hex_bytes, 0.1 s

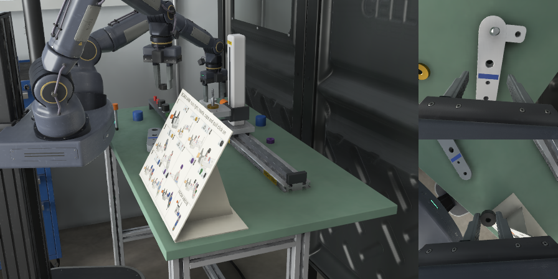R -150 402 1604, 0 100 0, 95 0 -32, 28. L 11 608 2174, 0 100 0, 84 0 54, 72. Base. Camera 664, -1 34 94, 100 2 0

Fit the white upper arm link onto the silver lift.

800800800800800800D887FB80C897800800800587800800800
